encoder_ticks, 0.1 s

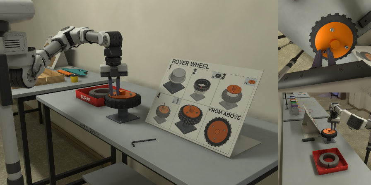R joints -30 110 77 125 67 89 -152, 541 -225 124, 1 0 -100, 82 -57 1, 16. Torso joints 550. Base. Camera -200 -1178 438, 66 71 -25, 73 -68 0
1708,3299,2926,3465,2813,3057,316,16,550,0,0,2048

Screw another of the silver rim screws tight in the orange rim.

1708,3298,2926,3465,2813,3058,320,0,550,0,0,2048
